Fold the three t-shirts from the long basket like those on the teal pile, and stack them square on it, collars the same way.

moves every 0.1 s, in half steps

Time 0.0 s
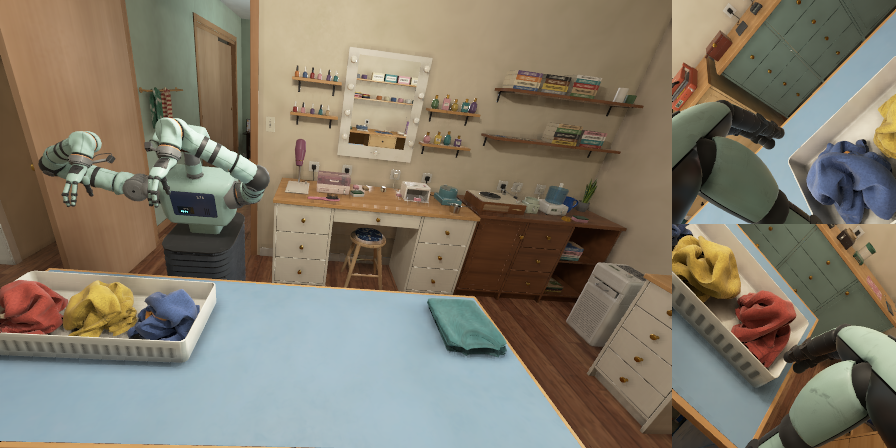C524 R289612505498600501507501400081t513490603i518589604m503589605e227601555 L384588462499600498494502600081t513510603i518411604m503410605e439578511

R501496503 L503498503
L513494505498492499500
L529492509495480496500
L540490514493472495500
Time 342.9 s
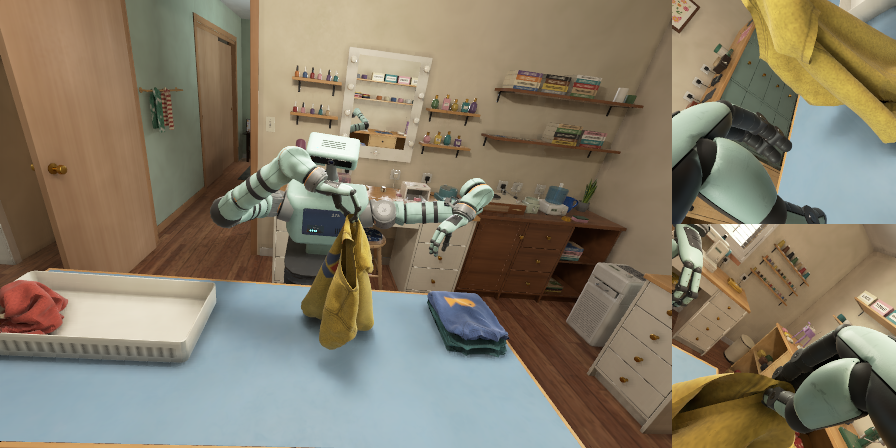C524 R515572427541589482583455467000t517540601i519548606m506542603e429590460 L590600444488599492574514565052t512493604i518428605m503428605e635593524

R481424514499478487500 L509496489492512510500
R480424513497478486500t502530479 L508496490492514510500
R479424515497478486500 L507494492492514510500
R481424516496478488500m498492495 L506494490492512510500
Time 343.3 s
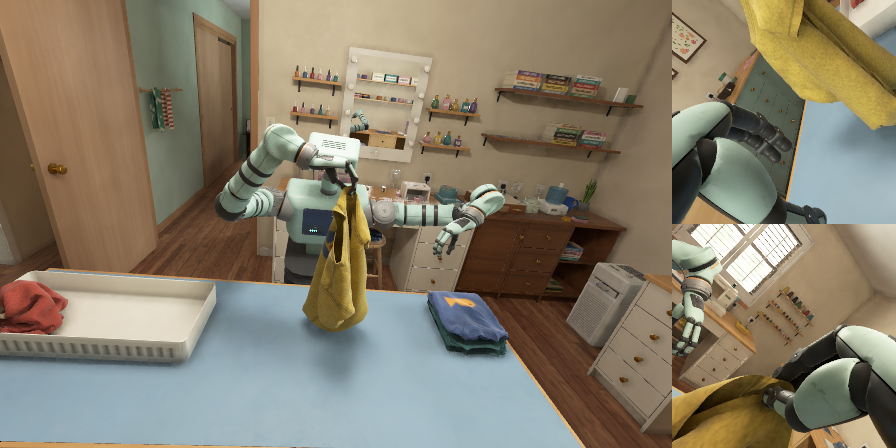C524 R512555429553584489582446482000t517540602i519548606m506541603e432585460 L592600440479597487579524556052t512493604i518428605m503428605e635597522

R481424516496478488500 L506494490494514510500
R481426516499478487500 L508494490494514510500
R481426514499478487500 L509494489492512510500
R480424513496478488500 L506494490492512510500
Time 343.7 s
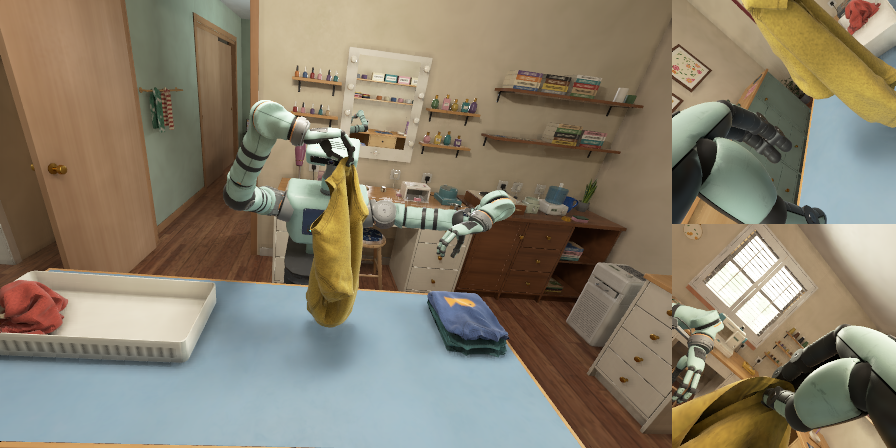C524 R508539432562579498579438498000t517540602i518548606m506541603e438576463 L593599437470594485582534546052t512493604i518428605m503428605e635602517

R481430514496480488500 L506494491494512510500e492532467
R488458513499488493500 L504496495496508505500
hold
R495496502 L497496503500500500500
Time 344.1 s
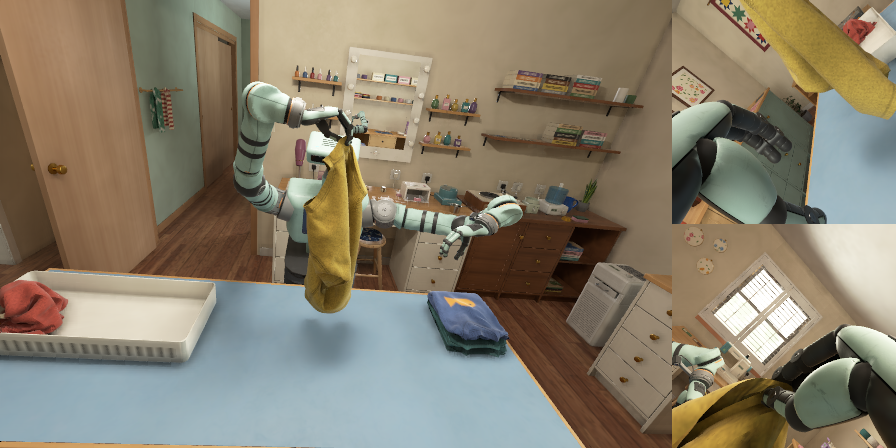C524 R506530433566575504575434506000t517540602i518548606m506541603e443568466 L594598435465592484583539540052t512493604i518428605m503428605e634606513

Ri497471484
L497496503
hold
hold
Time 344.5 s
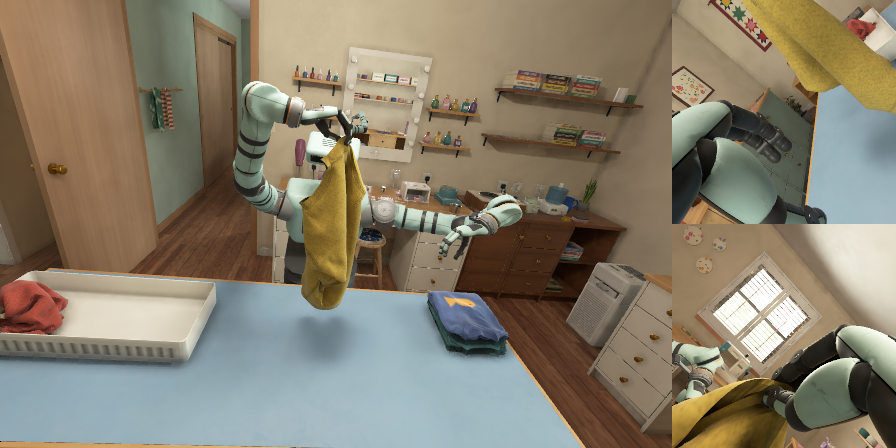C524 R506530433566575503575434506000t517540602i518548606m506541603e444567466 L594598435464592484583539540052t512493604i518428605m503428605e634606513

Rm498492495
R496500505i497471483
hold
hold
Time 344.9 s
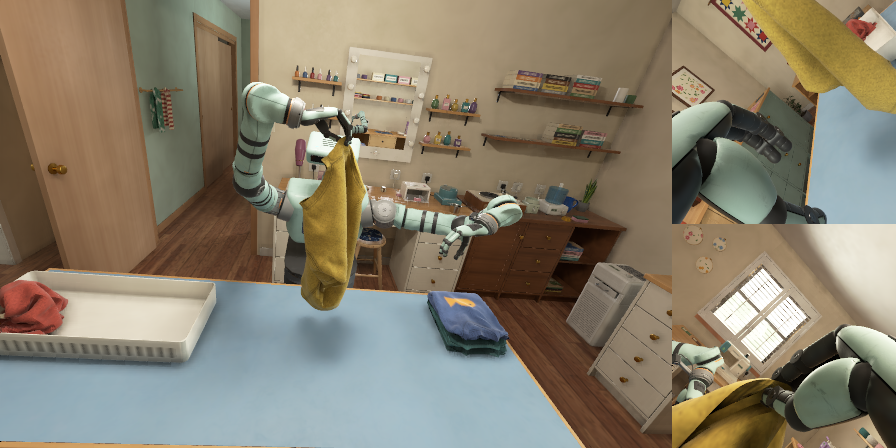C524 R506530433566575503575434506000t517540602i519548606m506541603e443568466 L594598435464592484583539540052t512493604i518428605m503428605e634606513

hold
hold
hold
hold
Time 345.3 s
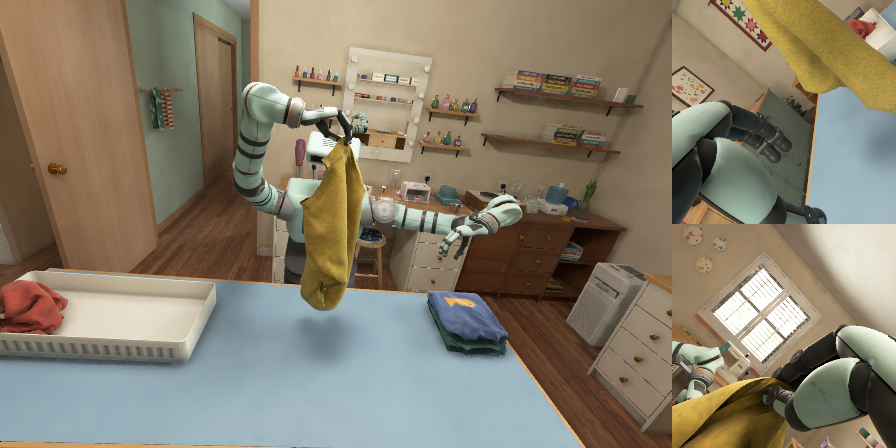C524 R506530433566575503575434506000t517540602i519548606m506541603e443568466 L594598435464592484583539540052t512493604i518428605m503428605e634605513

hold
hold
hold
hold
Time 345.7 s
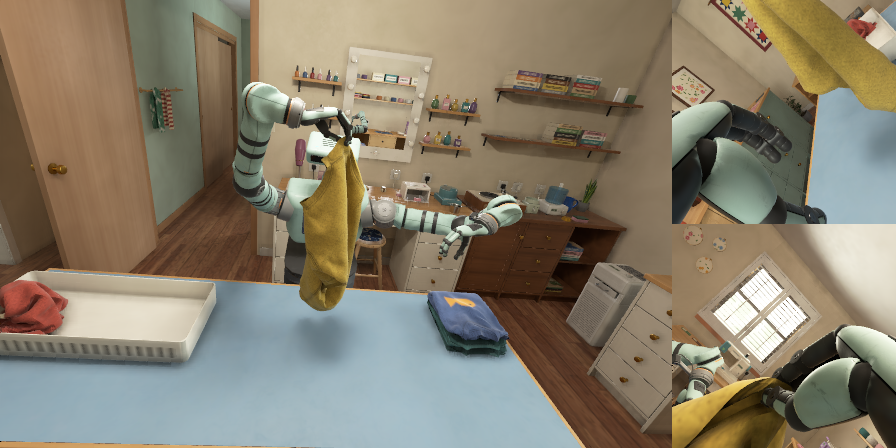C524 R506530433566575503575434506000t517540602i518547606m506540603e443568466 L594598435464592484583539540052t512493604i518428605m503428605e634605513

hold
hold
hold
hold
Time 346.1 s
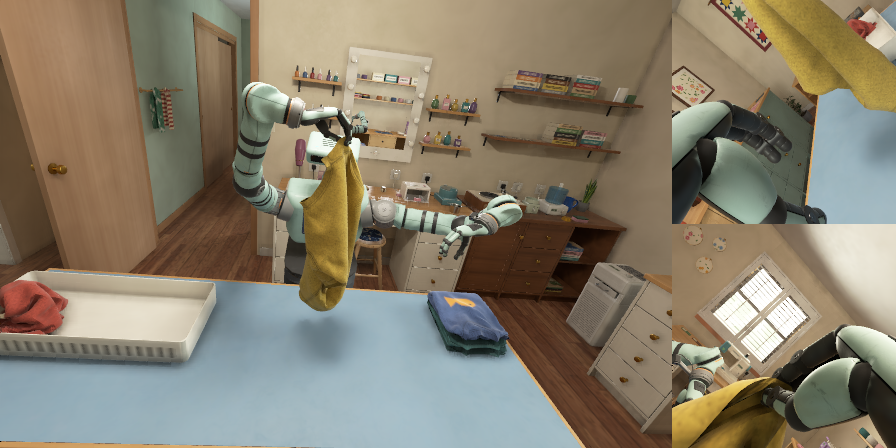C524 R506530433566575503575434506000t517540602i518547606m506540603e443568466 L594598435464592484583539540052t512493604i518428605m503428605e634605513

hold
hold
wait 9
R509498521499500502500 L488490497501502496500
R521500539500500504500 L480484492504502491500
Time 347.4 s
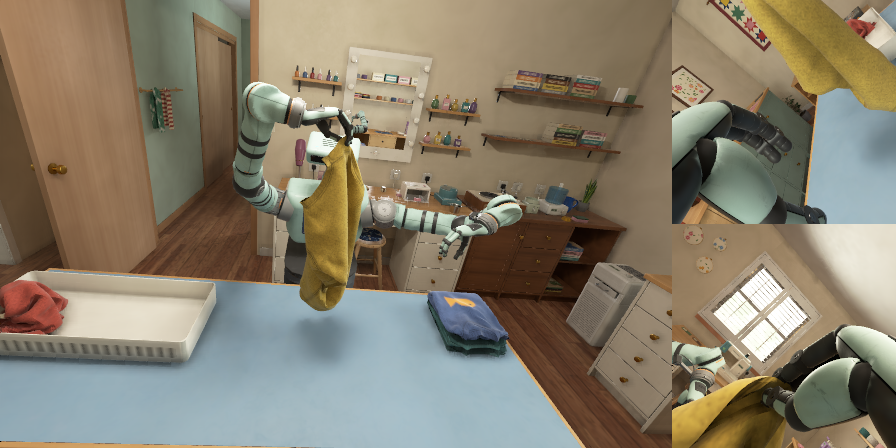C524 R507530435565576503575435506000t517540602i518547606m506540603e443568466 L593598434465593485584538540052t512493604i518428605m503428605e633605512

R521504543500500506500 L474482490504502489500
R521504543500500506500 L474484490504504491500
R523502544500500504500 L474482490502504490500
R524502542500500506500 L476482490502504490500
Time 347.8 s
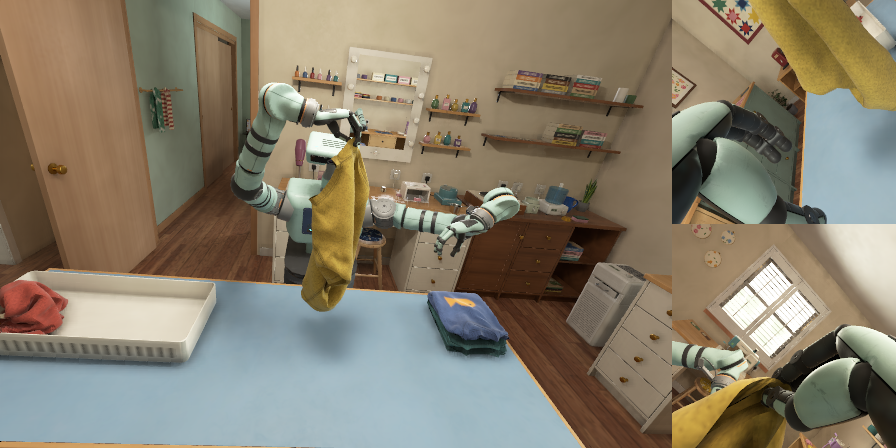C524 R513531444562579503578438506000t517540602i518547606m506540602e442570465 L588595432473596489587530538052t512493604i518428605m503428605e630601504

R523500544500498506500 L476482490504504491500
R523500544498498506500 L474484490504502491500
R521502543500500506500 L475484488504502491500
R518500540500500504500 L476484490504504491500
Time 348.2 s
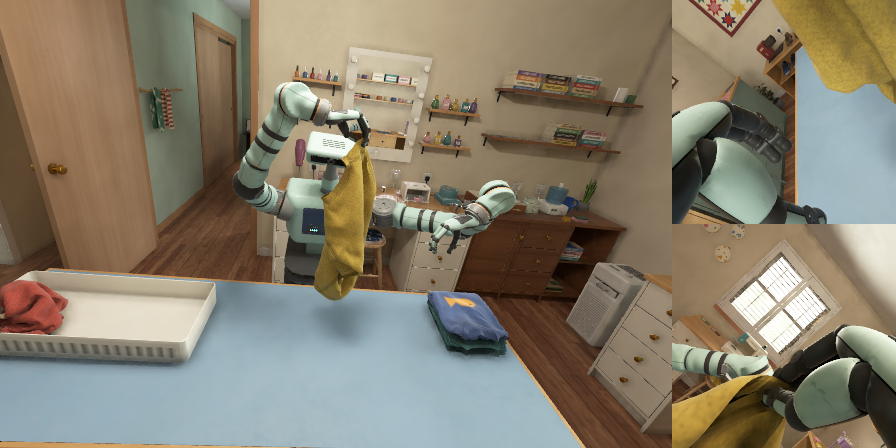C524 R519532453557582503582443506000t517540602i518547606m506540602e443569465 L584592429479598493590522537052t512493604i518428605m503428605e625598497

R509498525499500502500 L484488496
hold
hold
hold
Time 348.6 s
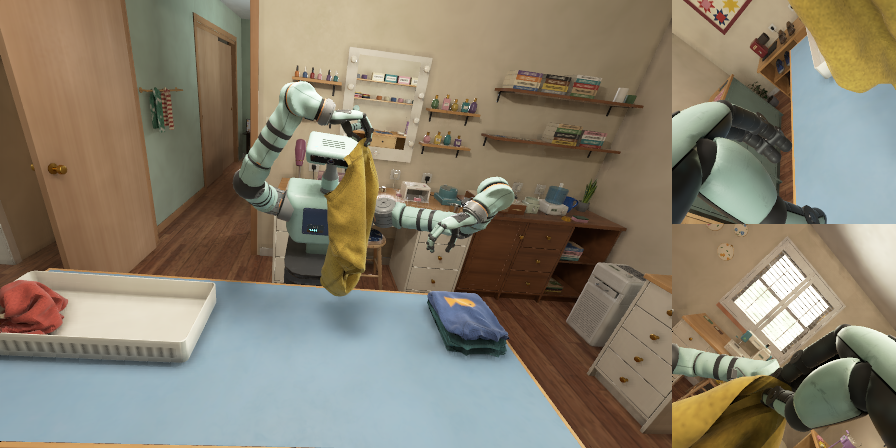C524 R520532456557582502582443506000t517540602i518547606m506540602e443569466 L582591428482598494591519536052t512493604i518428605m503428605e623596495

hold
L497496503501500498500
hold
R496498500
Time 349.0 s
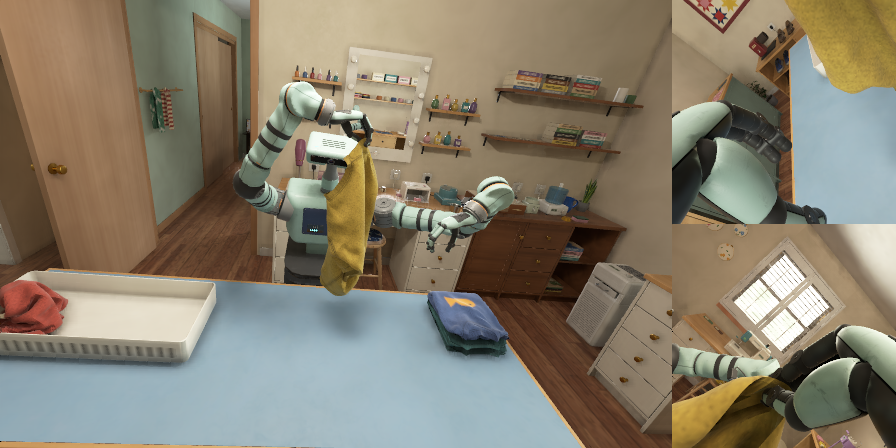C524 R520532456557582502582443506000t517540602i518547606m506540602e443569466 L582591428482598494591519536052t512493604i518428605m503428605e623596495

Rm498493496
hold
R497496503
hold
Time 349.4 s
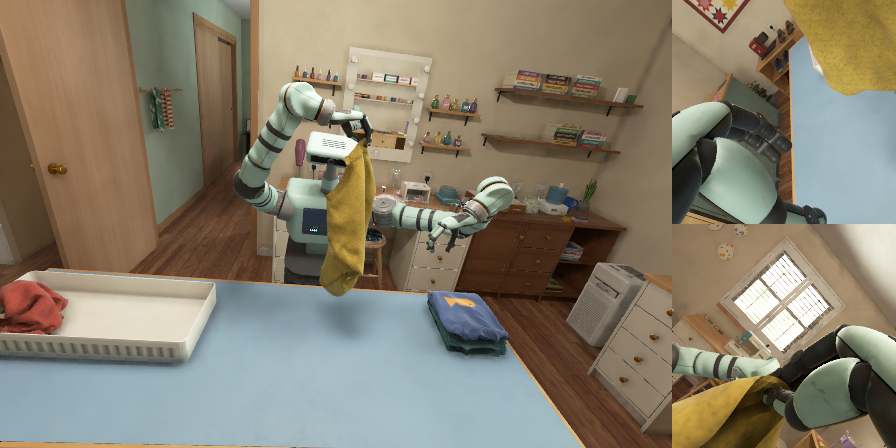C524 R520532455557582502582443506000t518540602i518547606m506540602e443569466 L582591428482598494591519536052t512493604i518428605m503428605e623596495

hold
hold
hold
hold
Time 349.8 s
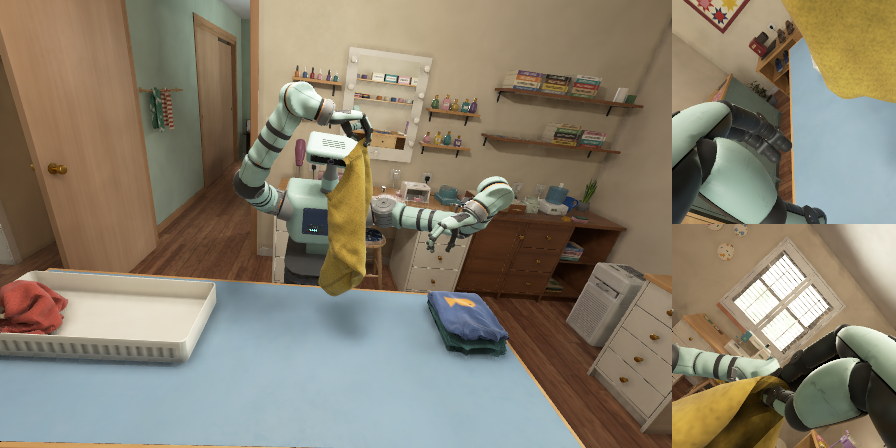C524 R520532455557582502582443506000t517540602i518547606m506540602e443569466 L582591428482598494591519536052t512493604i518428605m503428605e623596495

hold
hold
hold
hold
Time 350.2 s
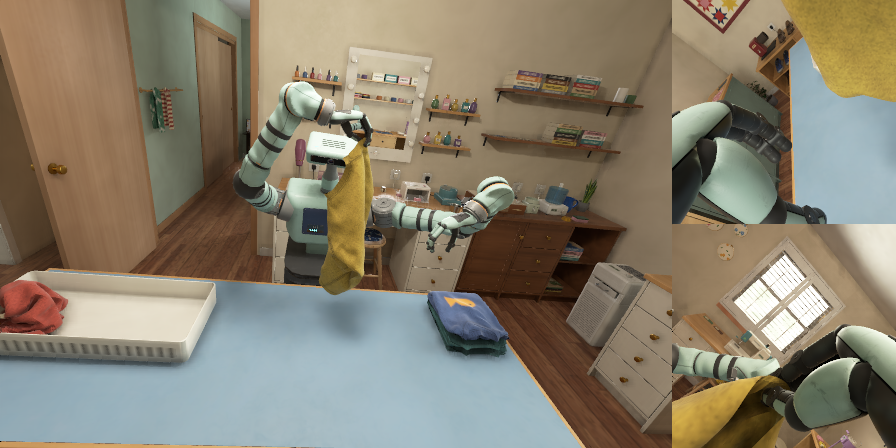C524 R520532455557582502582443506000t517540602i518547606m506540602e443569466 L582591428482598494591519536052t512493604i518428605m503428605e623596495

hold
hold
hold
hold
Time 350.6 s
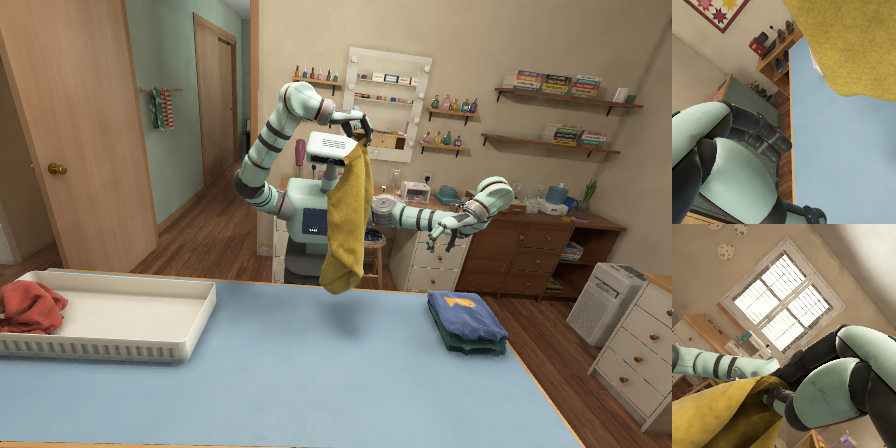C524 R520532455557582502582443506000t517540602i518547606m506540602e443569466 L582591428482598494591519536052t512493604i518428605m503428605e623596495

hold
hold
hold
hold
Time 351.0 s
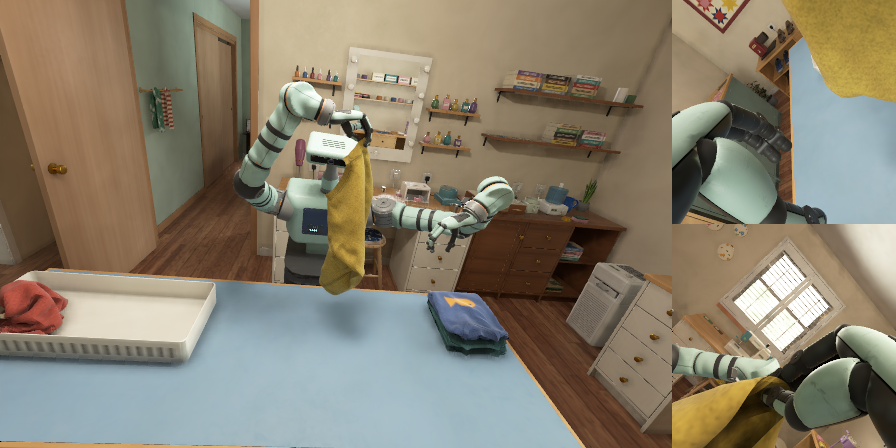C524 R520532455557582502582443506000t517540602i518547606m506540602e443569466 L582591428482598494591519536052t512493604i518428605m503428605e623596495

hold
hold
hold
Rt502531479
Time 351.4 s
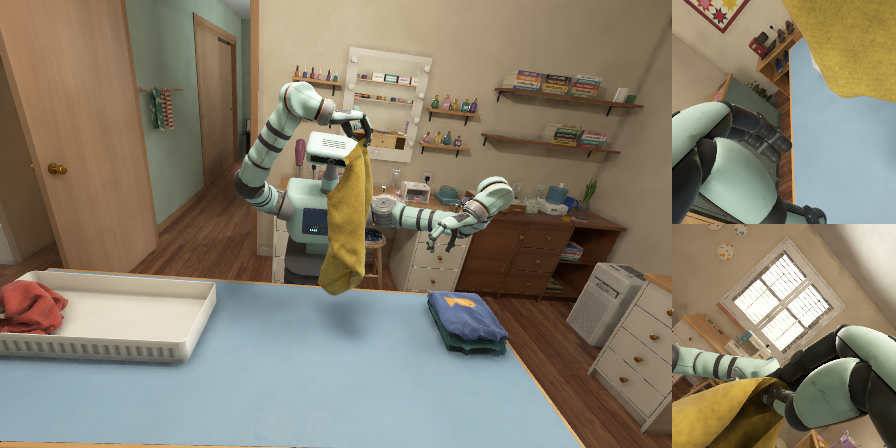C524 R520532455557582502582443506000t517540602i518547606m506540602e443569466 L582591428482598494591519536052t512493604i518428605m503428605e623596495

hold
hold
hold
hold
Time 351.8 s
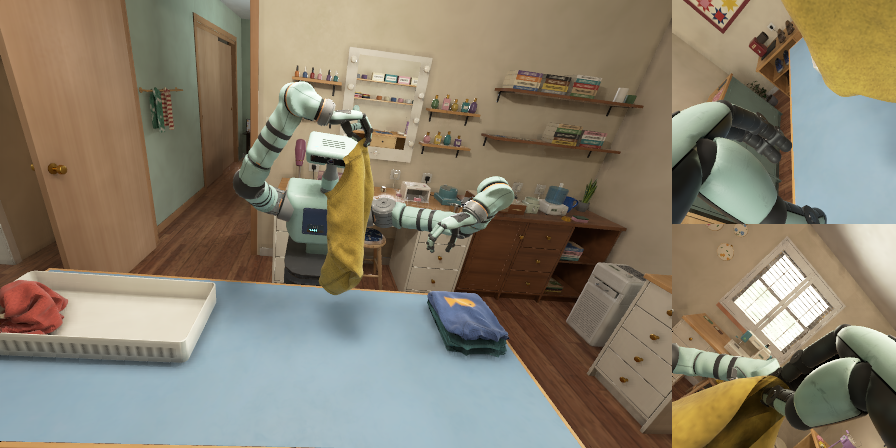C524 R520532455557582502582443506000t517540602i519548606m506540603e443569466 L582591428482598494591519536052t512493604i518428605m503428605e623596495

hold
hold
hold
hold
hold
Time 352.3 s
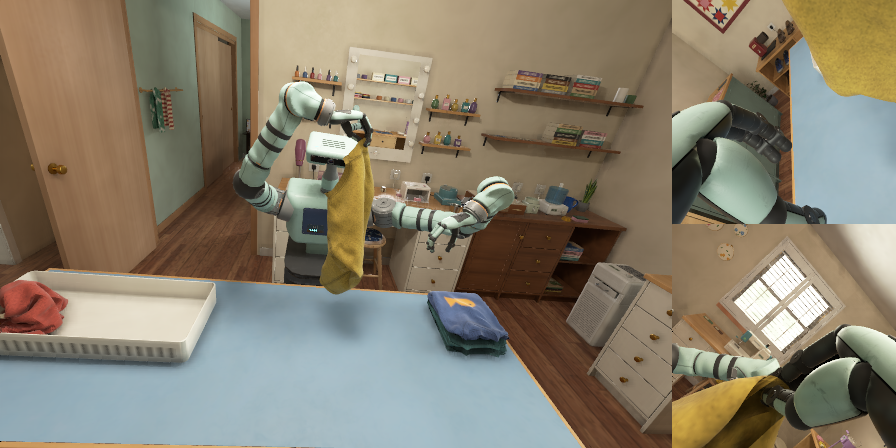C524 R520532455557582502582443506000t517540602i519548606m506540603e443569466 L582591428482598494591519536052t512493604i518428605m503428605e623596495

hold
hold
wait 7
R497498503499500502500
R497504507499498513500
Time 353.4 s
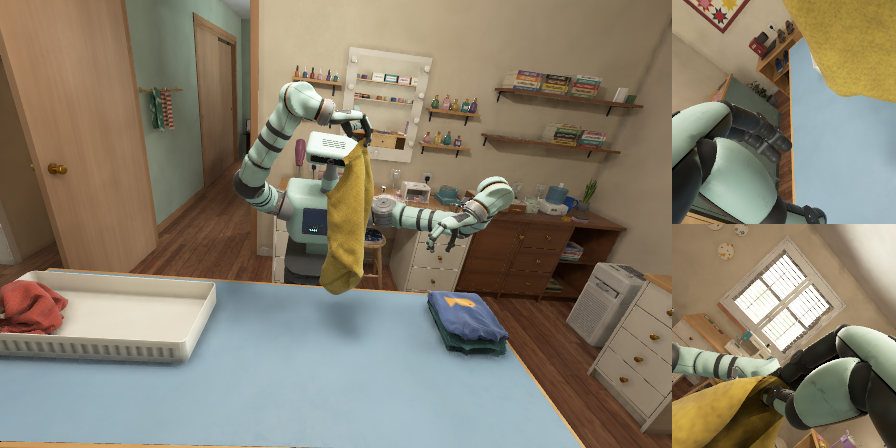C524 R520532455556583502582444506000t517540602i519548606m506540603e444569466 L582591428482598494591519536052t512493604i518428605m503428605e623596495

R500510511499498523500
R501510513498498527500t501531478m498492495
R501510513495498528500
R499512513495498528500
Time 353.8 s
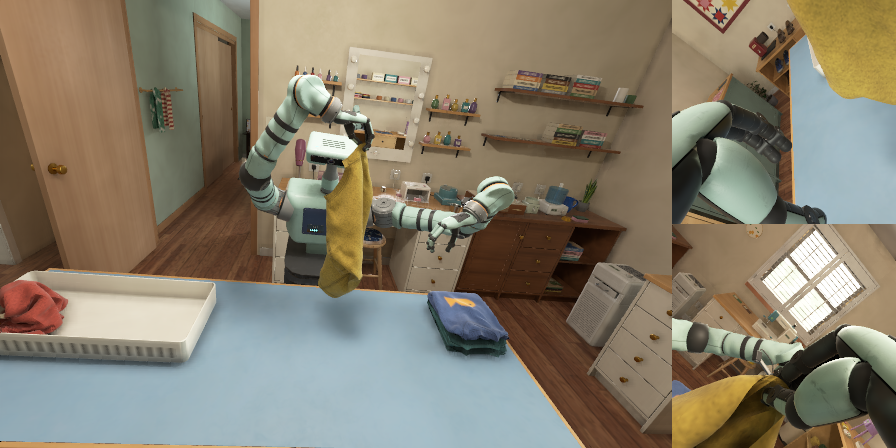C524 R520535457539592502592461509000t518541602i518548606m505539602e448562470 L582591428482598494591519536052t512493604i518428605m503428605e623596495

R498512510498498527500
R500510511498498527500i497470483e539478520
R500510511496498526500
R501506509498500516500
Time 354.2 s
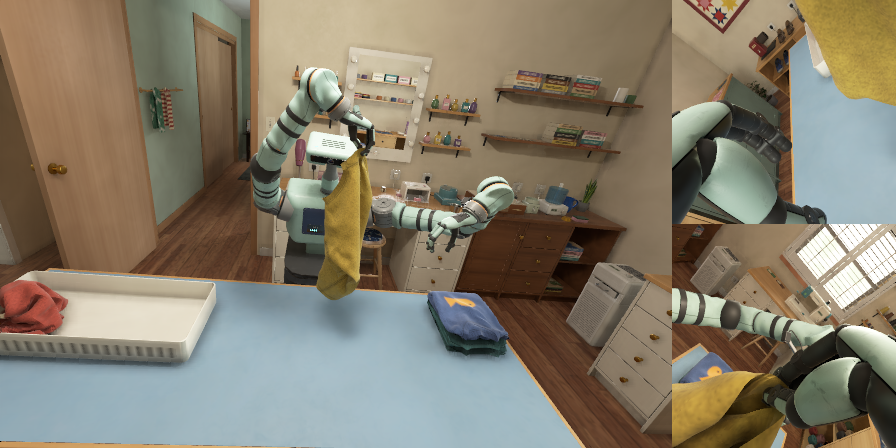C524 R519538459519598500598481511000t517541602i518549606m505538601e454557474 L582591428482598494591519536052t512493604i518428605m503428605e623596495

hold
hold
hold
Ri497469482
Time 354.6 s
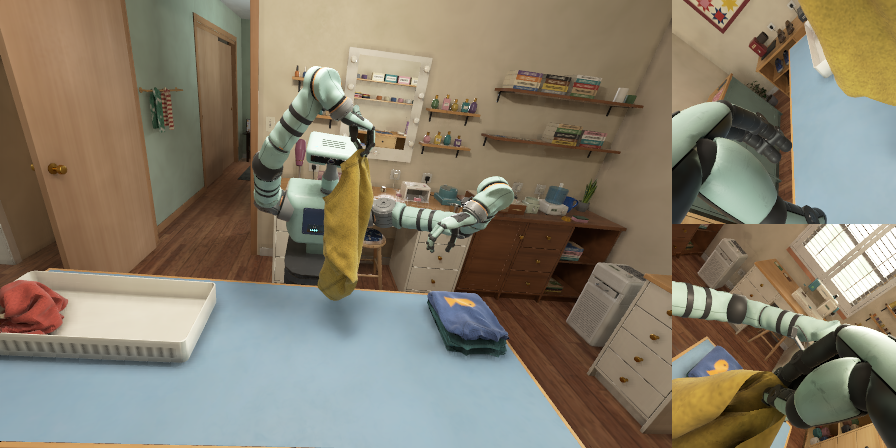C524 R519539459517599500598483511000t517541602i518549606m505537601e455556475 L582591428482598494591519536052t512493604i518428605m503428605e623596495

hold
R499496504
R499498502
hold
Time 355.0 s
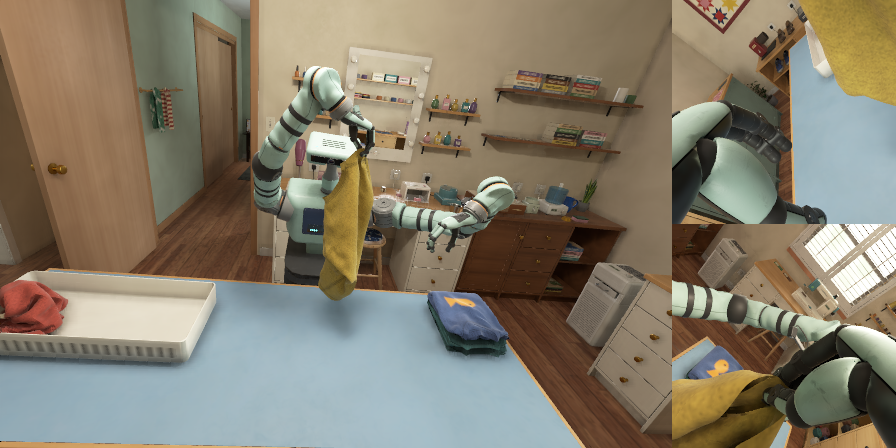C524 R519538460517599500598483511000t517541602i518548606m505537601e455556475 L582591428482598494591519536052t512493604i518428605m503428605e623596495

R497498503
hold
hold
hold
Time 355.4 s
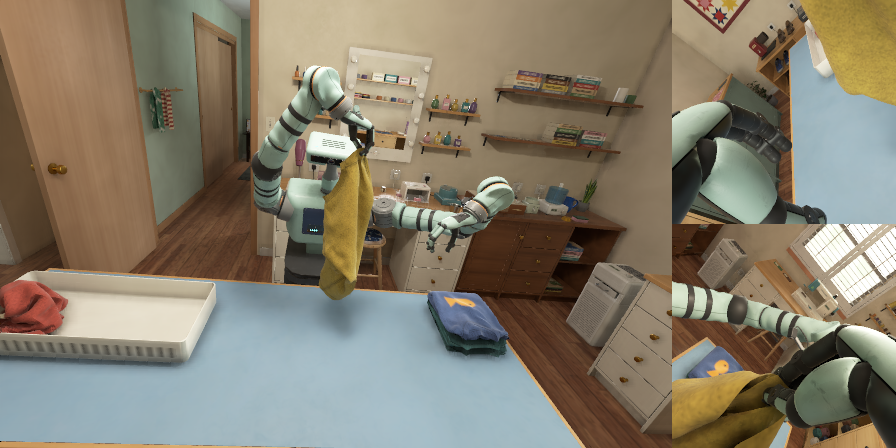C524 R519538460517599500598483511000t517541602i518549606m505537601e454556475 L582591428482598494591519536052t512493604i518428605m503428605e623596495

hold
hold
R499500502
hold
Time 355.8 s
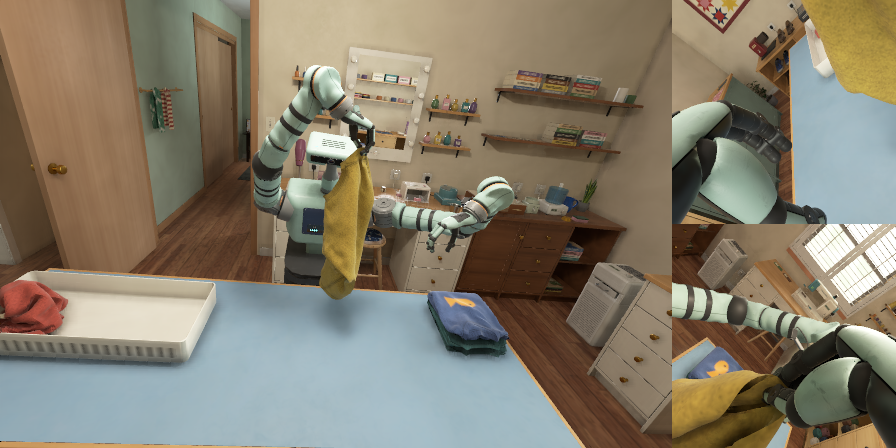C524 R519538460517599500598483511000t517541602i518549606m505537601e455556475 L582591428482598494591519536052t512493604i518428605m503428605e623596495

hold
hold
R497496501
R497498501
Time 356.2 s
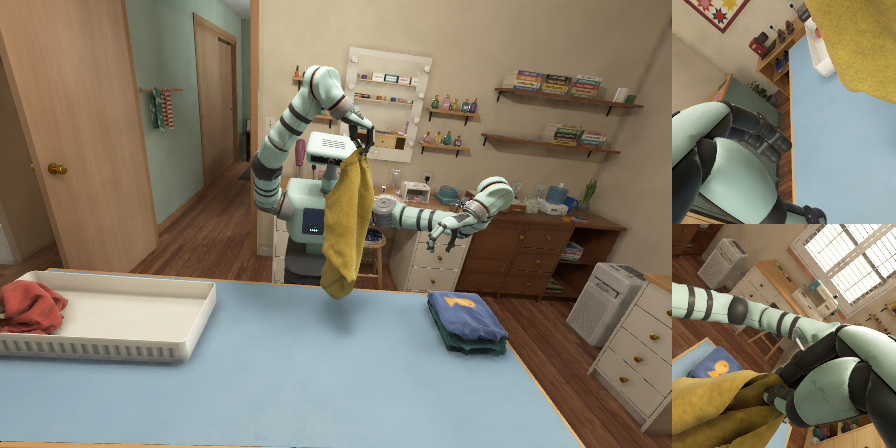C524 R519538460517599500598483511000t518541602i518548606m505536601e454556475 L582591428482598494591519536052t512493604i518428605m503428605e623596495

hold
hold
hold
Rt501530478m500496498
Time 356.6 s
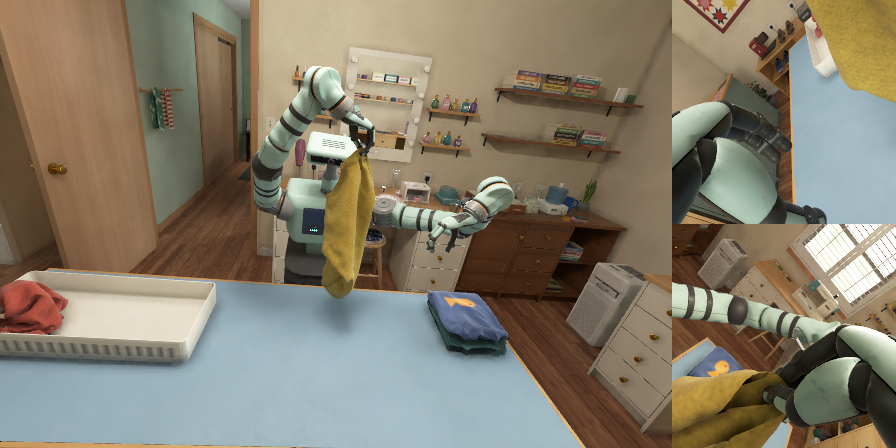C524 R519538460517599500598483511000t518542602i518549606m504535600e454556475 L582591428482598494591519536052t512493604i518428605m503428605e623596495

hold
hold
Ri497469482
R497496503t501530478i497468482
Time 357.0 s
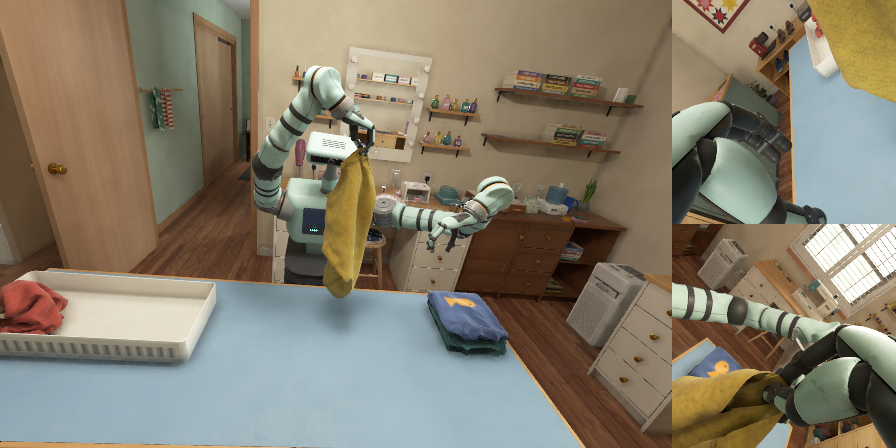C524 R519538460517599500598483511000t519542602i518548606m504534600e454556475 L582591428482598494591519536052t512493604i518428605m503428605e623596495

R497496503
Rm500498499
Rt500531478
R499494504
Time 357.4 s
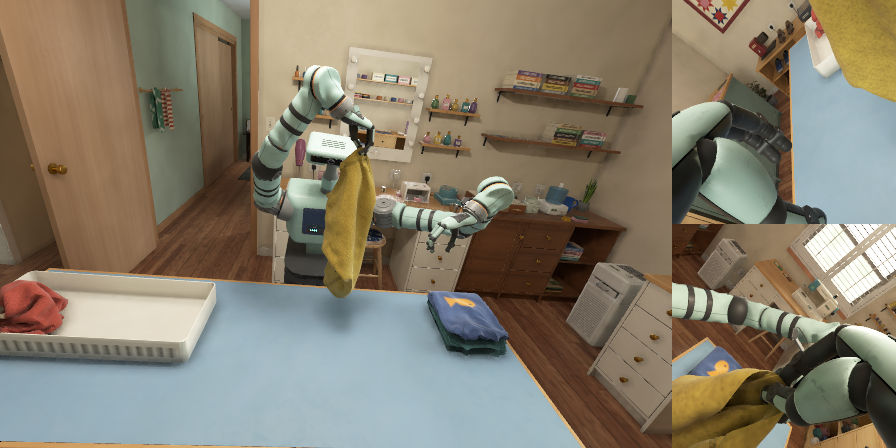C524 R519538460517599500598483511000t519541602i518548607m504533600e455556475 L582591428482598494591519536052t512493604i518428605m503428605e623596495

hold
Rm500497498
Rt500531477
hold
hold
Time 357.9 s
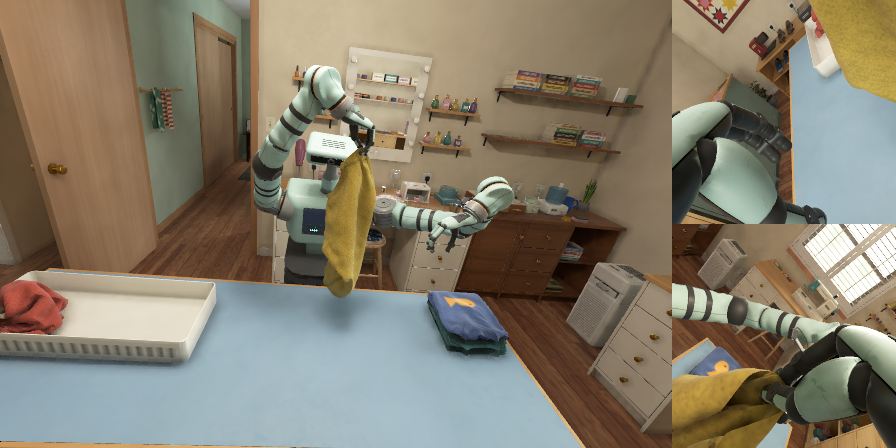C524 R519538460517599500598483511000t520542602i518548607m504533600e455556475 L582591428482598494591519536052t512493604i518428605m503428605e623596495

hold
hold
Ri497468482
Rt500532477
hold
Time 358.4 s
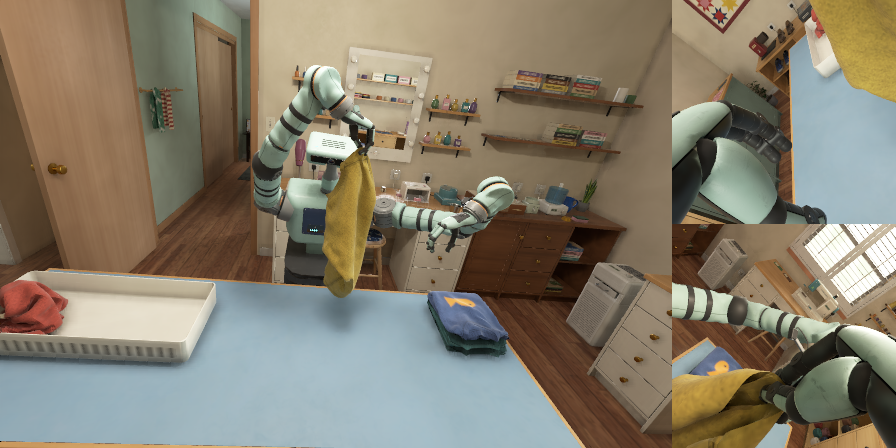C524 R519538460517599500598483511000t520542602i518548607m504533600e455556475 L582591428482598494591519536052t512493604i518428605m503428605e623596495

hold
Ri497467482
hold
Ri497467481
Rt500533476
hold
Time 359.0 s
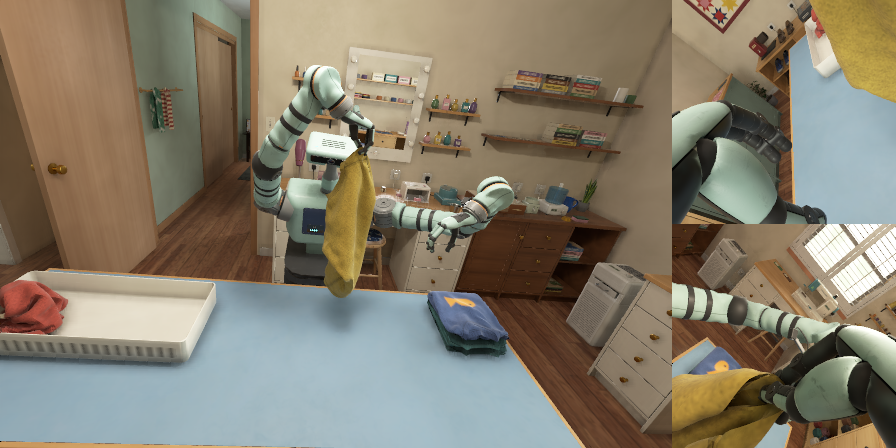C524 R519538460517599500598483511000t520541603i518548607m504532599e455556475 L582591428482598494591519536052t512493604i518428605m503428605e623596495

Rm500498499
R497498501
hold
R499490502i497467481
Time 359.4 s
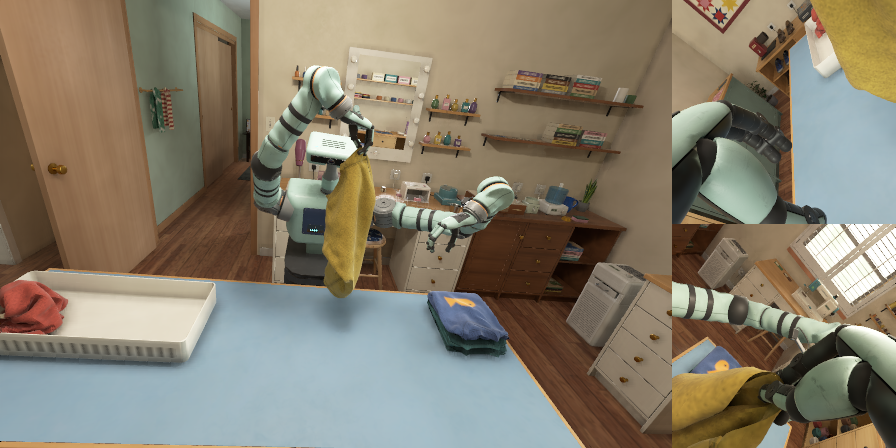C524 R519538461517599499598483511000t520542603i518548607m504531599e454556475 L582591428482598494591519536052t512493604i518428605m503428605e623596495

R497502503500500500500
hold
hold
hold
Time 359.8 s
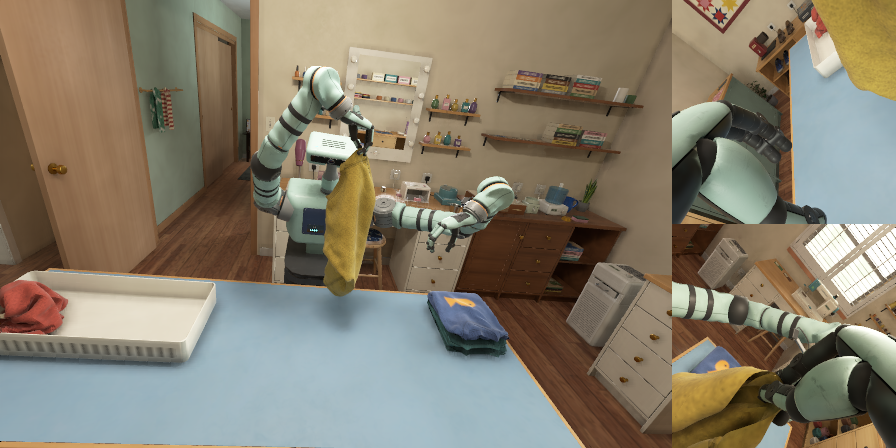C524 R519538461517599500598483511000t520541603i518548607m504531599e454556474 L582591428482598494591519536052t512493604i518428605m503428605e623596495

hold
hold
hold
R501498503
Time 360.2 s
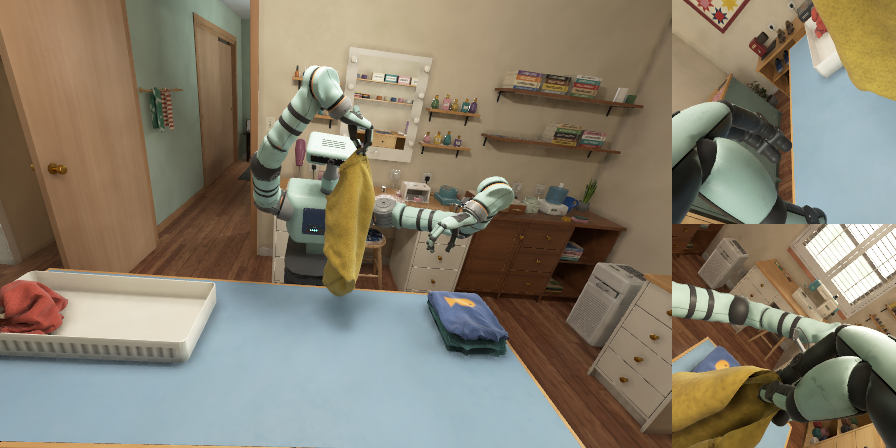C524 R519538461517599499598483511000t521542603i518548607m504531599e454556474 L582591428482598494591519536052t512493604i518428605m503428605e623596495

hold
hold
R498498499
hold
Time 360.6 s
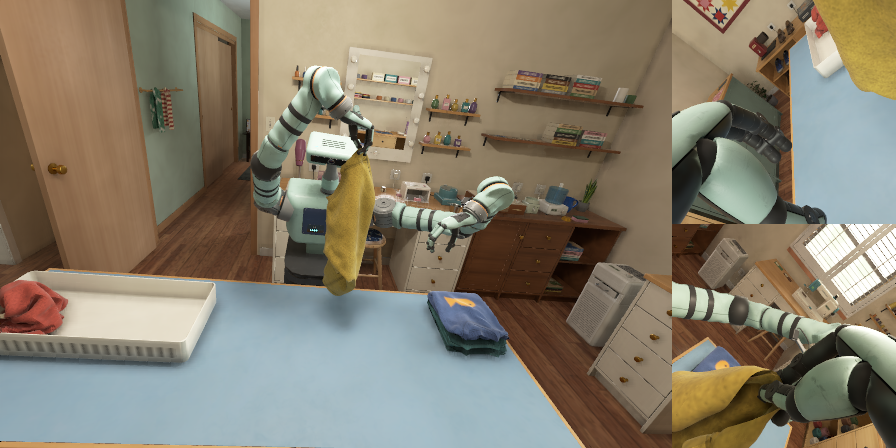C524 R519538461517599500598483511000t521541603i518548607m504531599e454556475 L582591428482598494591519536052t512493604i518428605m503428605e623596495

hold
hold
hold
hold
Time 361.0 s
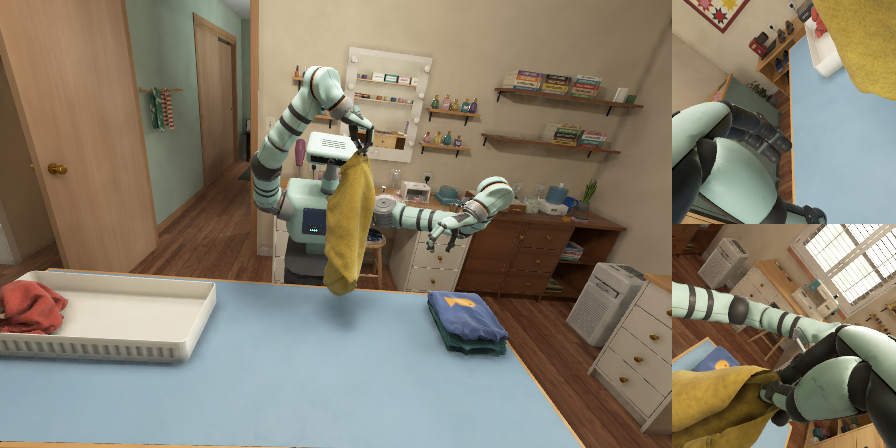C524 R519538461517599500598483511000t521541603i518548607m504531599e454556475 L582591428482598494591519536052t512493604i518428605m503428605e623596495

hold
hold
hold
hold
hold
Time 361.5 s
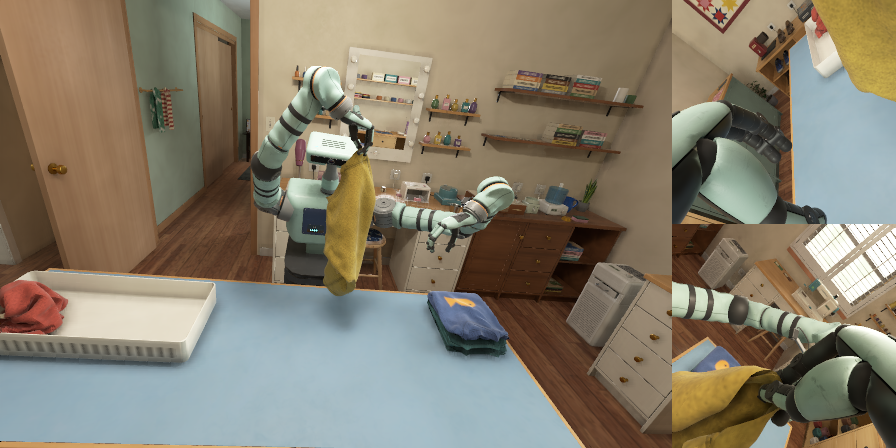C524 R519538461517599500598483511000t521541603i518548607m504531599e454556475 L582591428482598494591519536052t512493604i518428605m503428605e623596495

hold
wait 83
R501498509499512497500 L500498511501494498500
R507500514498524495500 L503500519504488495500i500501500
R509498515496526494500 L504500521504488495500
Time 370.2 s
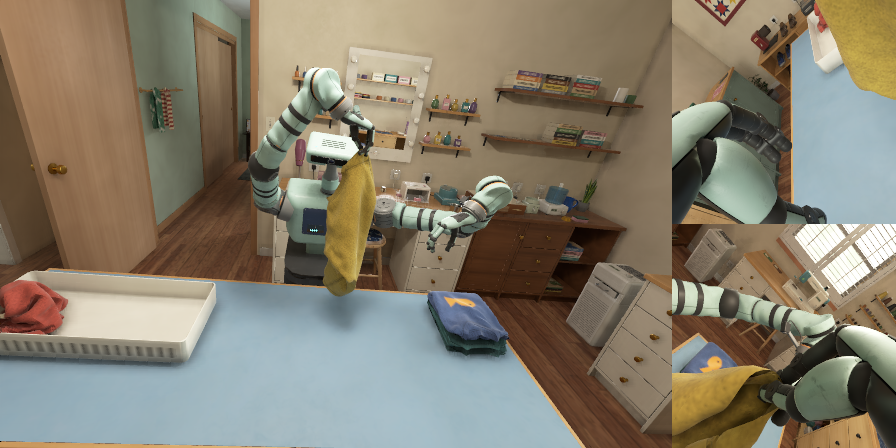C524 R520539462518598497598482502000t521542603i518548607m504531599e452557474 L583591430484599495590517541052t512493604i518428605m503428605e625596497

R507498514497526492500 L507500520502488494500t500499500m500501500
R510498513497526492500 L507502520504486495500
R508498512498528495500 L505502519504486495500i500501500
R510498513498528495500 L505500519504488495500
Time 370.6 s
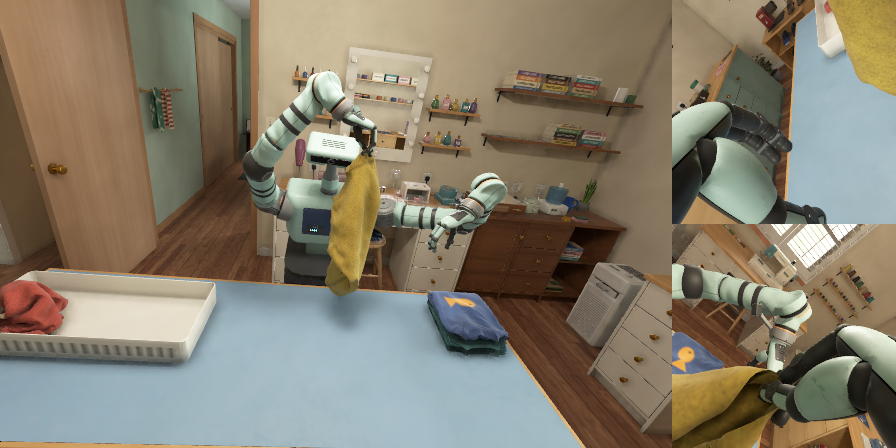C524 R523539465521597491596477482000t521542603i518548607m504531599e448557474 L585592434488599496586512550051t512492604i518429605m503429605e628595503

R509496515497526492500 L505500519504488495500t500499500
R507496514497526492500 L505500519504488495500m500501500
R508498512498526495500 L504500521504488495500t500499500i500501500
R508498512498526495500 L507500520504486495500
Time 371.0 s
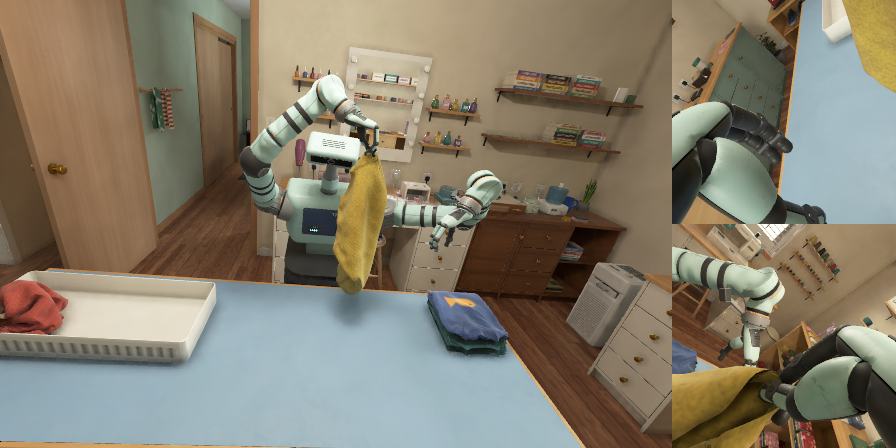C524 R526539467523596484589472463000t521542603i518548607m504531599e446554476 L587593438492600498581507558049t513492604i518430605m503430605e630593508

R509496515496526494500 L507500520504486495500t500499500
R509496515496528494500 L505502519504488495500m500501500
R509498515497528492500 L505500519504488495500t500499500
R510498513497526492500 L505500519504488495500i500501500
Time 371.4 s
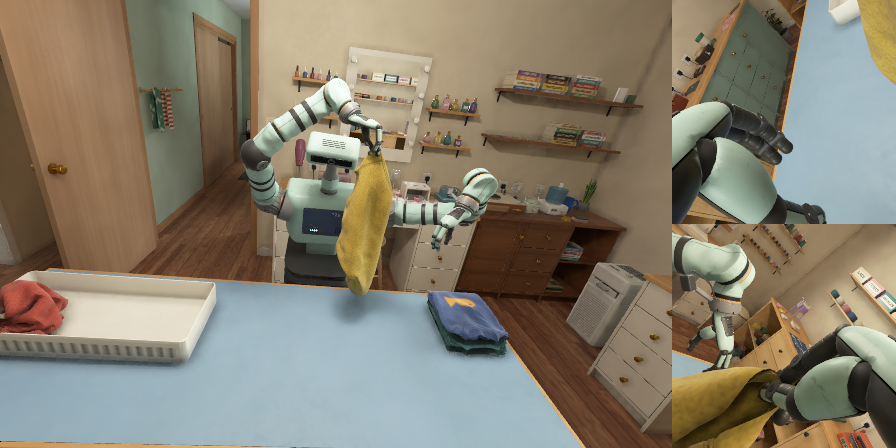C524 R530539470524594476578467446000t521542603i518548607m504531599e445550480 L590594442496600500574503567048t513491604i518430605m503430605e631591513

R508498512498526495500 L505502519502488494500t500499500
R508498512498526495500 L507502520502486494500m500501500
R510498513496526494500 L507500520504486495500
R509498515496528494500 L505500519504488495500t500499500i500501500
